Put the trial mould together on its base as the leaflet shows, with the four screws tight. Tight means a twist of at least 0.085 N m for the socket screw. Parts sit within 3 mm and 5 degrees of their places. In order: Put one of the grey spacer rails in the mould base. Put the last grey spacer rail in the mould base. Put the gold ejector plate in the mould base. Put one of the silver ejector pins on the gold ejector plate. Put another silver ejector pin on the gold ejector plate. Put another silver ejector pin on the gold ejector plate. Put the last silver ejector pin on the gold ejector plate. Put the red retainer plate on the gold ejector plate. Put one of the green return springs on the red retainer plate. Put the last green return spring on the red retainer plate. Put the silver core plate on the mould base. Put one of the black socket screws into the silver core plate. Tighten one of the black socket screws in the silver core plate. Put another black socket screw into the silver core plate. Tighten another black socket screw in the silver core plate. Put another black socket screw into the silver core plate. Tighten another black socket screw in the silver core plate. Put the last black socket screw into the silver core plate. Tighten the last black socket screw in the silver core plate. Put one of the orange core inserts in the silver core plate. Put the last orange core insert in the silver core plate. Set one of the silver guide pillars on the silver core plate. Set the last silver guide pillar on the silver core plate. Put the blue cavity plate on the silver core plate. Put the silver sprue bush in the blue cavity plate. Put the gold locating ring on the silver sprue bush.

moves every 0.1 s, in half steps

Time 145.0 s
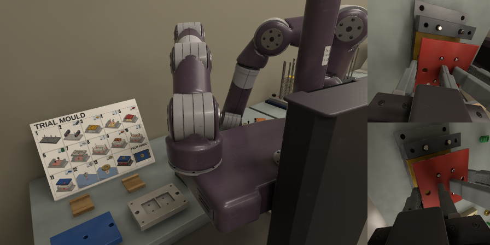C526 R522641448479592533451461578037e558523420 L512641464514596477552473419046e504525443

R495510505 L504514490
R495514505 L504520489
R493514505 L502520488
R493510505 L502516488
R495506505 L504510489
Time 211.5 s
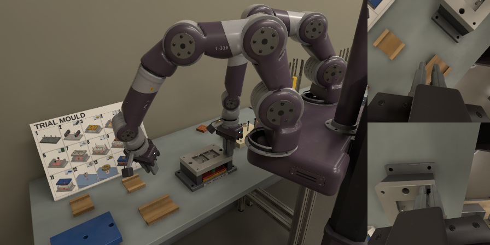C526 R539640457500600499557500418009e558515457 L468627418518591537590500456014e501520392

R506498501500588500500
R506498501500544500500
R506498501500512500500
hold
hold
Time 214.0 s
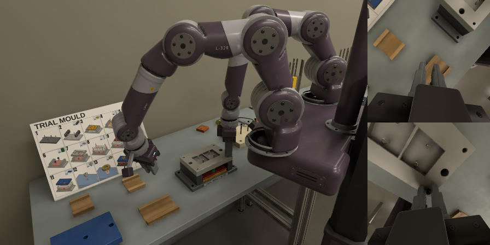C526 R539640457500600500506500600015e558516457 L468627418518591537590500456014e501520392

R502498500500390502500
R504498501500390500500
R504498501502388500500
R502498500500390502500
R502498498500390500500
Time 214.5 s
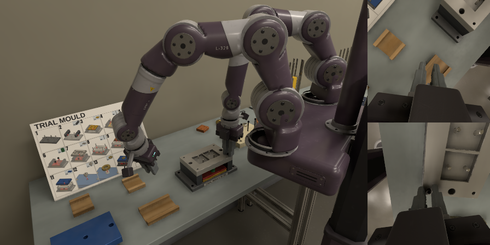C526 R539640457500600499419500558015e559516457 L468627418518591537590500456014e501520392

R502500500500388500500
R502500500500390502500
R504498501500390502500
R504498501502388502500
R504500501502388500500
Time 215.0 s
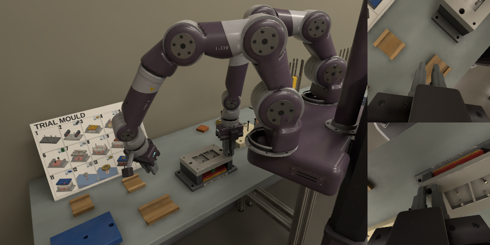C526 R539640457500600500408500461015e559516457 L468627418518591537590500456014e501520392

R502500500500388500500
R502498500500390500500
R502498500500414500500
R504498501500456500500
hold
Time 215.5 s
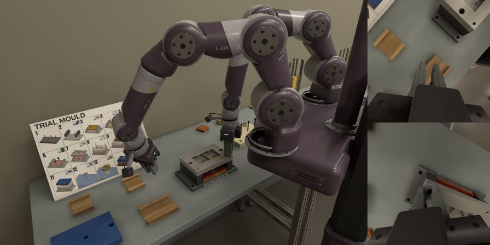C526 R539640457500600500463500407015e559516457 L468627418518591537590500456014e501520392

hold
R502500500500500502500
hold
R502498500500500500500
hold
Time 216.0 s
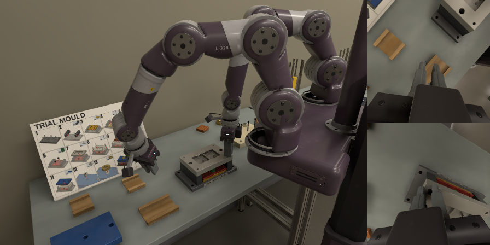C526 R539640457500600500464500407015e559516457 L468627418518591537590500456014e501520392

hold
R504498499500500500493
hold
hold
R504500503
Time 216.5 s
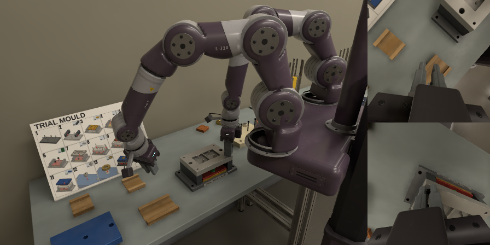C526 R539640457500600500464500407009e559516457 L468627418518591537590500456014e501520392

R504500503500524500500
R504498503500568500497
R504498501500600500500
R504498501500612500500
R504498501500612500500
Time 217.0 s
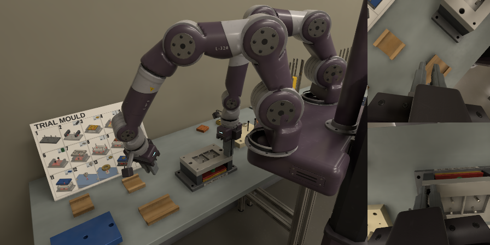C526 R539640457500600500417500444009e559516457 L468627418518591537590500456014e501520392

R504498501500612500500
R504498501500612498500
R504498501500610498500
R504498501500610500500
R504498501500612500500
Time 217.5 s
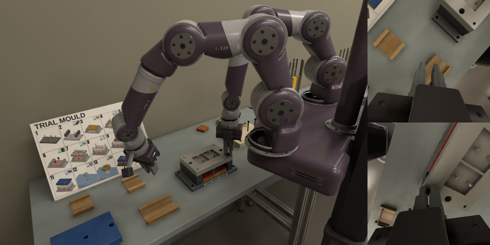C526 R539640457500600500409500541009e559516457 L468627418518591537590500456014e501520392

R504498501500612500500
R504498501500610500500
R504498501498610500500
R504498501498610500500
R504498501500610498500
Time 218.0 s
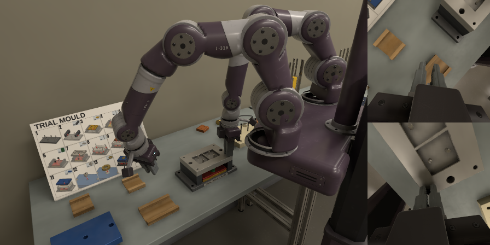C526 R539640457499600499487500599009e559516457 L468627418518591537590500456014e501520392

R504498501500610498500
R504498501500612500500
R504498501500612500500
R504498501500610500500
R504498501500610500500
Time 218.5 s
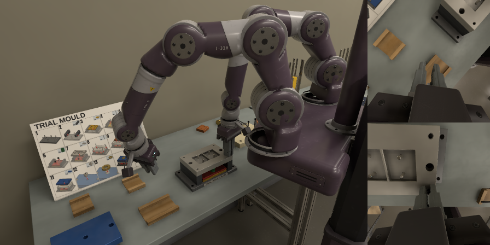C526 R539640457500600500578500563009e558516456 L468627418518591537590500456014e501520392

R504498501500610500500
R504498501500612500500
R504498501500612500500
R504498501500612500500
R504498501500612500500
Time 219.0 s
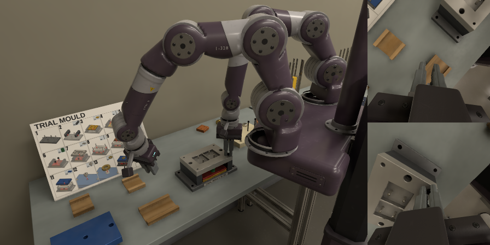C526 R539640457500600500595500468009e558516457 L468627418518591537590500456014e501520392

R504498501500612500500
R504498501500610500500
R504498501500610500500
R504498501500586500500
R504498501500544500500
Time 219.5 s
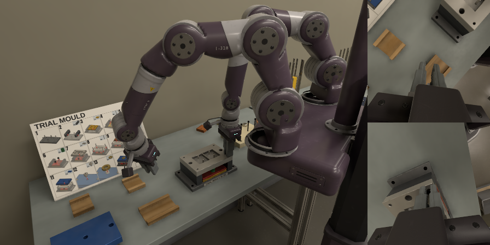C526 R539640457500600500528500404009e558516457 L468627418518591537590500456014e501520392

hold
hold
R504498501500498500506
hold
R502498500500492500500
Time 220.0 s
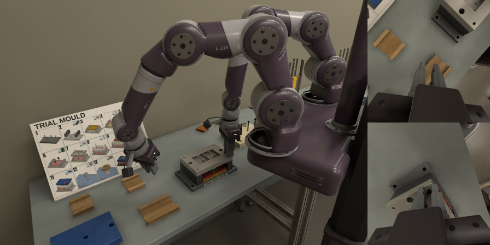C526 R539640457500600500523500403015e558516457 L468627418518591537590500456014e501520392

R502498500500454500500
R502498500500412500500
R502498500500392500500
R504498501500390502500
R504498501500388502500
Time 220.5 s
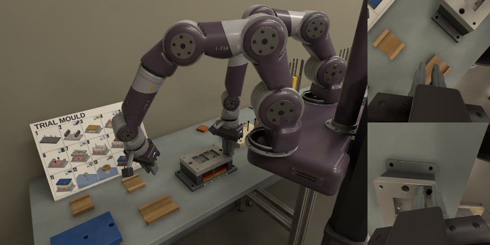C526 R539640457500600500581500442015e558516457 L468627418518591537590500456014e501520392

R502498500500388500500
R502498500500388500500
R502498500500388500500
R502498500500388500500
R502500498500390500500
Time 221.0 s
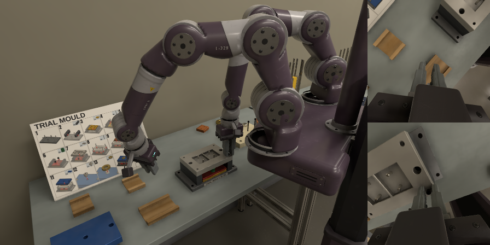C526 R539640457500600500592500540015e559516457 L468627418518591537590500456014e501520392

R502500498500390500500
R502498500500390500500
R502498500500388502500
R502498500500388502500
R504500501500388500500
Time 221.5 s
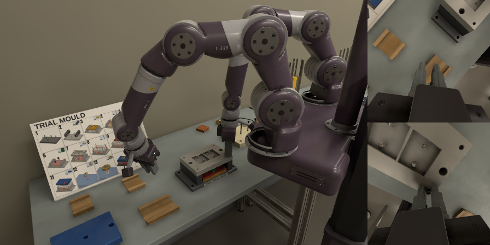C526 R539640457500600500514500599015e559516457 L468627418518591537590500456014e501520392

R504500501500388500500
R502498500500388500500
R502498500500388500500
R502498500500388500500
R502498500500388502500
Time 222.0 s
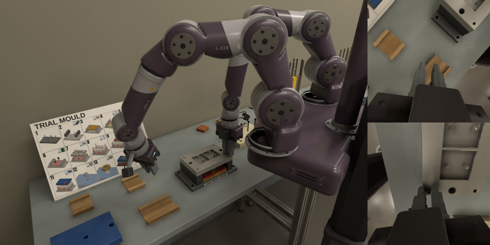C526 R539640457501600499423501564015e559516457 L468627418518591537590500456014e501520392

R504498501500388502500
R504500501502388502500
R504500499502390500500
R502498498500388500500
R502498500500388500500
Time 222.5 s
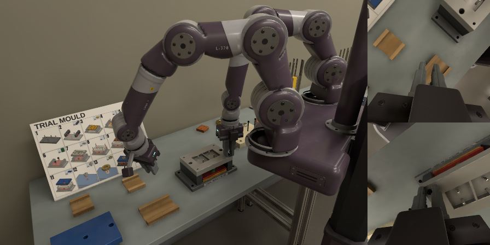C526 R539640457500600500406500467015e559516457 L468627418518591537590500456014e501520392

R502498502500390502500
R502498500500390502500
R502498500500396500500
R502498498500434500500
hold
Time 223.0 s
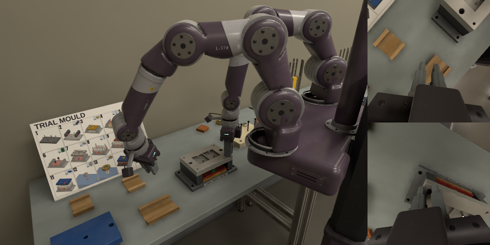C526 R539640457500600500466500406015e560516457 L468627418518591537590500456014e501520392

R502500500500496502500
hold
hold
R504498501500502500494
hold
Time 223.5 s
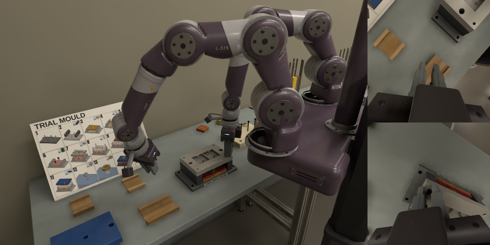C526 R539640457500600500467500405010e560516457 L468627418518591537590500456014e501520392

hold
R504498501500500500497
R504498501500506500500
R504498501500544500500
R504498501500586500500
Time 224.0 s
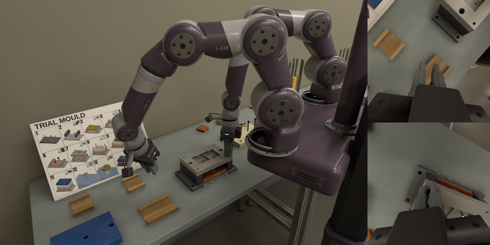C526 R539640457500600500456500410009e560516457 L468627418518591537590500456014e501520392

R504498501500608500500
R504496501500612500500
R504496501500612500500
R504496501500612498500
R504496501498612498500
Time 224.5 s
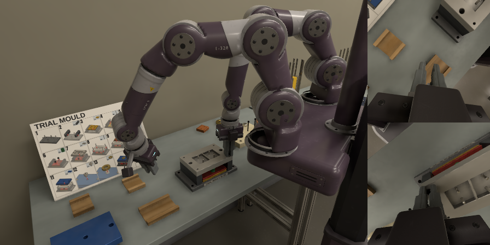C526 R539640457500600500401500490009e559516456 L468627418518591537590500456014e501520392

R504496501500612500500
R504496501500612500500
R504498501500612500500
R504498501500612500500
R504498501500612500500
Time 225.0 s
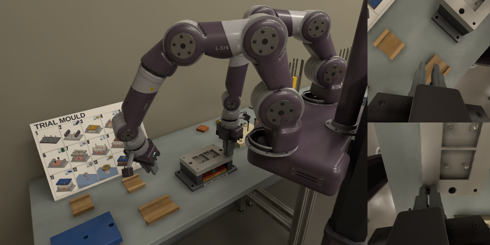C526 R539640457500600500439500579009e559516457 L468627418518591537590500456014e501520392

R504498501500612500500
R504498501500612498500
R504498501498612500500
R504498501498612500500
R504498501500612500500
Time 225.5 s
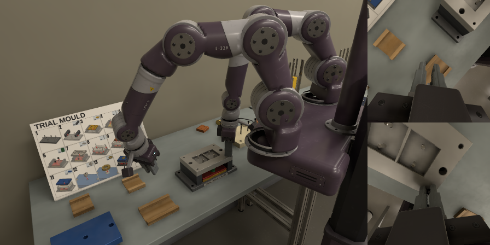C526 R539640457500600499536501593009e559516457 L468627418518591537590500456014e501520392

R504496501500612498500
R504496501500612500500
R504498501500612500500
R502498500500612500500
R502498500500612500500
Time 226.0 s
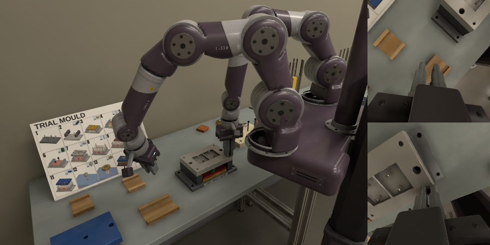C526 R539640457500600500598500518009e558516457 L468627418518591537590500456014e501520392

R504498501500612500500
R504498501500612500500
R504498501500612500500
R504498501500612500500
R504498501500610500500
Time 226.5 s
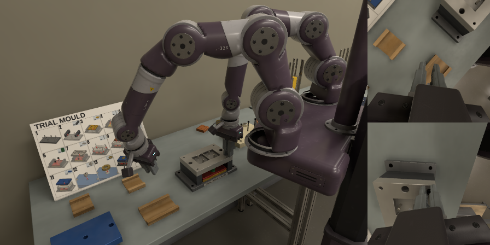C526 R539641457500600500566500425009e558516457 L468627418518591537590500456014e501520392

R504498501500604500500
R504498501500568500500
hold
hold
hold
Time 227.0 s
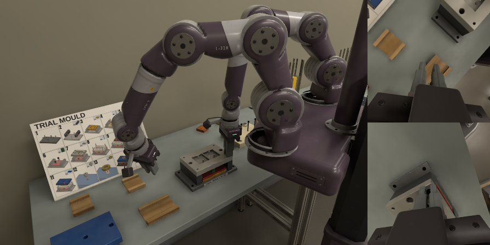C526 R539641457500600500522500402009e558516457 L468627418518591537590500456014e501520392

R504498501500500500506
hold
hold
hold
R502498500500476500500
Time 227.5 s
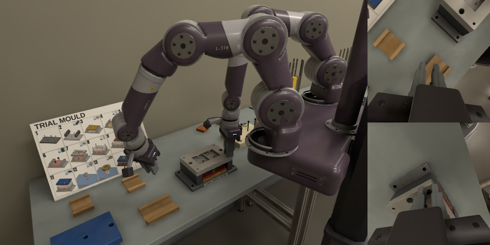C526 R539640457500600500524500403015e558516457 L468627418518591537590500456014e501520392

R502498500500432500500
R502498500500400500500
R502498498500390500500
R502498498500390502500
R502500500500388502500
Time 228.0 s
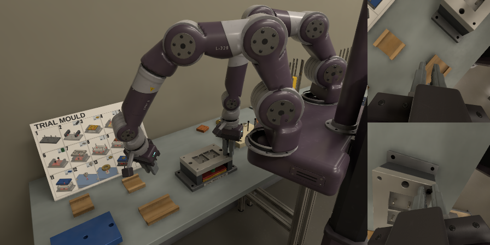C526 R539640457500600500591500459015e558516457 L468627418518591537590500456014e501520392

R504500501500390500500
R504498501500390500500
R502498500500388500500
R502498500500388500500
R504498501500390500500
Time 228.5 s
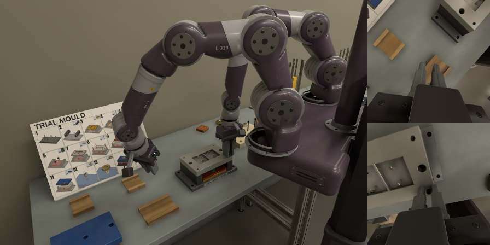C526 R539640457500600500583500556015e558516457 L468627418518591537590500456014e501520392

R504498501500390500500
R502498500500388500500
R502498500500388500500
R502498500500388502500
R502500500500390502500
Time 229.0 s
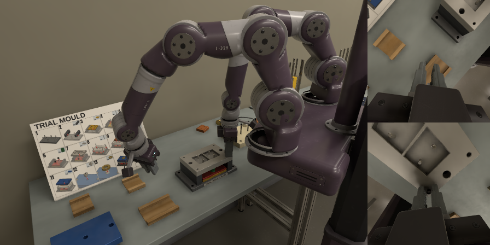C526 R539640457500600500505500600015e559516457 L468627418518591537590500456014e501520392

R504500499500388500500
R504500499500388500500
R502498500500390500500
R502498500500390502500
R502498500500386502500
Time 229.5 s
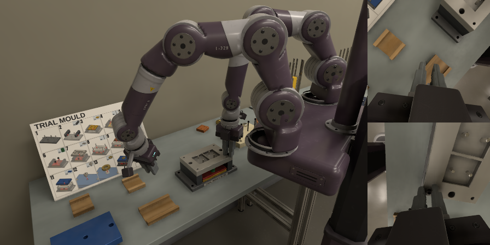C526 R539641457500600499418501557015e559516457 L468627418518591537590500456014e501520392

R502498500502388500500
R504498501502388500500
R504498501500390500500
R502498500500390502500
R502498500500390502500
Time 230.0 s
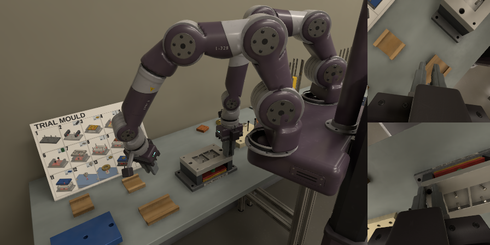C526 R539640457500600500409500460015e559516457 L468627418518591537590500456014e501520392

R504500501500388500500
R504500501500390500500
R502498500500414500500
R502498500500456502500
R502498500500488502500
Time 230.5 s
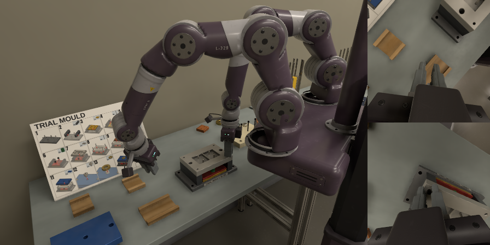C526 R539641457500600500466500406015e559516457 L468627418518591537590500456014e501520392

hold
hold
R502498498500502500493
hold
R502498500500500500500
hold
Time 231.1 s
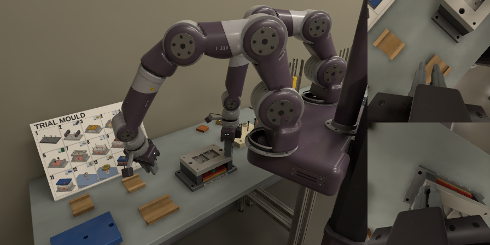C526 R539640457500600500466500406009e559516456 L468627418518591537590500456014e501520392

R502498500500524500500
R502500500500568500500
R504500501500600500500
R504500501500610500500
R504500501500612500500
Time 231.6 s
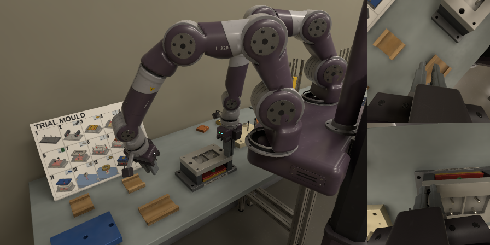C526 R539640457500600500417500444009e559516457 L468627418518591537590500456014e501520392

R504500501500612500500
R504500501500612500500
R504500501500610500500
R504500501500610498500
R504500501500610498500
